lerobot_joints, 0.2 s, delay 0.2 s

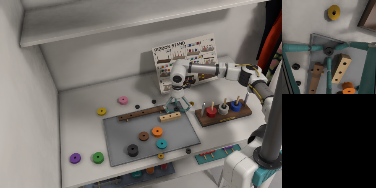R joints 87 36 -82 81 -99 91 78, 617 -132 -10, 0 -1 -100, -83 55 0, 42, tips 0 -28 167, 23 14 167, -24 14 168. Torso joints 254. Base. Camera -144 538 1133, 62 -36 -70, -55 -83 -7
{"j1.pos": 87.1, "j2.pos": 35.8, "j3.pos": -82.2, "j4.pos": 81.0, "j5.pos": -99.0, "j6.pos": 90.6, "j7.pos": 78.2, "grip.pos": 24, "thumb_x.pos": 0.0, "thumb_y.pos": -27.7, "thumb_z.pos": 167.2, "index_x.pos": 23.4, "index_y.pos": 13.9, "index_z.pos": 167.4, "middle_x.pos": -23.8, "middle_y.pos": 14.0, "middle_z.pos": 167.9, "t1.pos": 253.7, "forward.pos": 0.0, "left.pos": 0.0, "turn_left.pos": 0.0}

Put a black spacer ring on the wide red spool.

{"j1.pos": 86.7, "j2.pos": 35.7, "j3.pos": -82.4, "j4.pos": 80.9, "j5.pos": -99.2, "j6.pos": 90.2, "j7.pos": 78.2, "grip.pos": 24, "thumb_x.pos": 0.0, "thumb_y.pos": -26.7, "thumb_z.pos": 168.1, "index_x.pos": 22.9, "index_y.pos": 14.2, "index_z.pos": 167.6, "middle_x.pos": -23.6, "middle_y.pos": 13.9, "middle_z.pos": 166.7, "t1.pos": 253.7, "forward.pos": 0.1, "left.pos": 0.0, "turn_left.pos": 0.0}
